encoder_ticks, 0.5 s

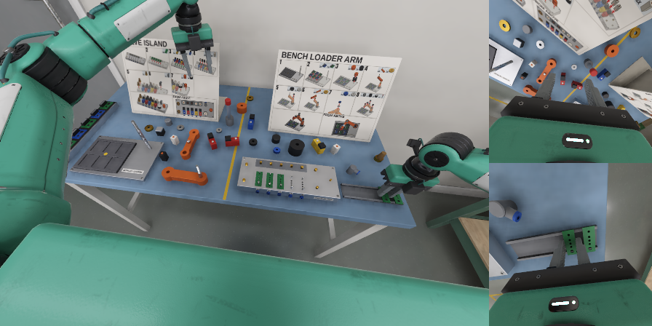R joints 65 79 -78 120 80 -82 42, 450 -410 23, 0 0 -100, -1 -100 0, 21. L joints 95 33 -78 71 89 -105 65, 713 244 244, 0 0 -100, 44 -90 0, 60. Torso joints 586. Base. Camera 128 9 547, 58 8 -81, 14 -99 0
2792,2941,1162,3416,2953,1114,2530,21,3129,2422,1156,2853,3064,858,2783,60,586,0,0,2048

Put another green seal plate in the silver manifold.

2812,2942,1183,3429,2977,1079,2538,11,3129,2422,1156,2853,3064,858,2783,60,586,0,0,2048
